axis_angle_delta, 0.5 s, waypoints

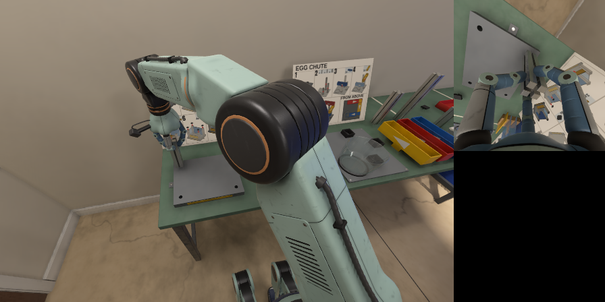R 504 293 145, 3 0 -100, 100 -1 3, 19, tips 0 -13 141, 19 5 145, -19 5 145. Base. Head -12 48. Camera 61 194 574, 65 -14 -74, -21 -98 0

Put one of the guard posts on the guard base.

position: -0.3 0.1 -0.1; rotation: -0.07 -0.16 -0.99 0.5; gripper: 0.4; thumb: 0.0 1.7 -1.0; index: -3.6 -1.4 -2.7; middle: 3.6 -1.4 -2.7
base: 0.0 0.0 0.0
head: 0.2 0.0
